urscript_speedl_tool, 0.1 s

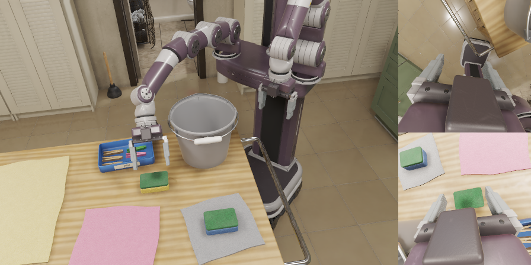R -193 758 776, 10 75 -65, -99 3 -12, 94. L 227 678 937, 0 100 0, -79 0 61, 94. Camera 1658, -3 63 77, 100 5 0

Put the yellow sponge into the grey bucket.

speedl(in_tool([-0.034, -0.025, 0.054, 0.01, 0.10, -0.06]), a=5) # right
rq_move(0) # right
speedl(in_tool([0.000, 0.000, 0.000, 0.00, 0.00, 0.00]), a=5) # left
rq_move(0) # left
